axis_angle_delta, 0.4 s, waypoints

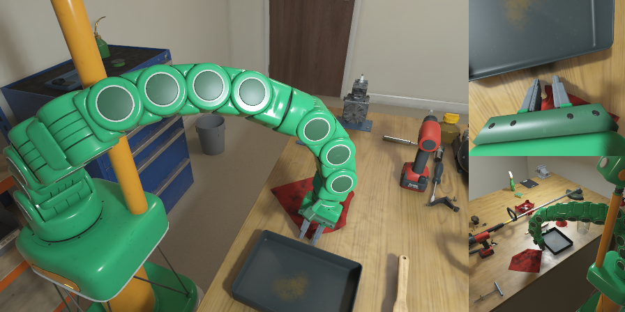R -193 595 782, 16 -18 -97, -10 -98 17, 25. Camera 376 672 1460, -73 -36 -58, -41 91 -6

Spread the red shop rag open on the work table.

position: 0.7 0.5 2.9; rotation: -0.40 0.91 -0.07 6.2; gripper: 2.6
